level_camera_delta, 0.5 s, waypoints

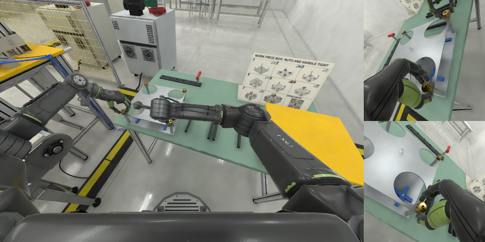R -57 482 376, -1 100 0, 27 1 96, 28, tips 15 26 124, 24 68 125, 6 69 126, -9 40 62, -21 39 56. L -319 483 451, 0 100 2, -91 1 -41, 25, tips 16 -27 124, 24 -66 125, 6 -68 125, -9 -40 60, -21 -39 55. Base. Head 0 52. Camera 592, 0 79 62, 100 0 0

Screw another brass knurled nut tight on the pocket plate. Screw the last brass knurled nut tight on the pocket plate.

R502501500500396500501t500500500i500501500m501500500r500500504l500500504 L501500500499417501502t499501500i500498500m500499500r499500502l500500504 B500500500
